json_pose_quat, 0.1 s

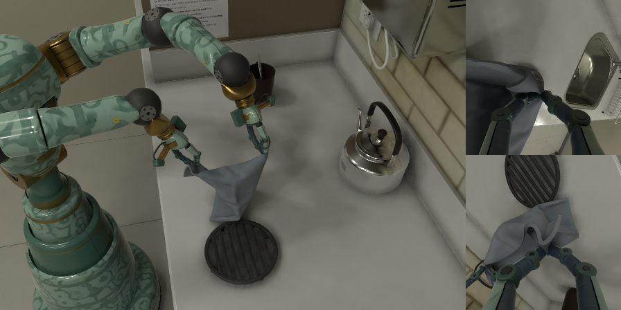R 502 76 198, 40 28 -87, -89 -11 -44, 0, tips 0 -2 97, 0 9 97. L 606 168 215, 53 -15 -83, 77 -30 55, 0, tips 0 3 97, 0 -8 97. Camera 899 -394 868, -37 57 -73, 84 54 0
{"right": {"position": [0.502, 0.076, 0.198], "rotation": [0.244, -0.741, 0.622, -0.066], "gripper": 0.000, "thumb": [0.000, -0.002, 0.097], "index": [0.000, 0.009, 0.097]}, "left": {"position": [0.606, 0.168, 0.215], "rotation": [0.225, 0.786, 0.546, 0.184], "gripper": 0.000, "thumb": [0.000, 0.003, 0.097], "index": [0.000, -0.008, 0.097]}}

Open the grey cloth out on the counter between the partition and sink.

{"right": {"position": [0.494, 0.079, 0.220], "rotation": [0.234, -0.781, 0.574, -0.079], "thumb": [0.000, 0.014, 0.087], "index": [0.000, -0.015, 0.084]}, "left": {"position": [0.602, 0.179, 0.232], "rotation": [0.189, 0.822, 0.493, 0.211], "thumb": [0.000, -0.014, 0.087], "index": [0.000, 0.016, 0.083]}}
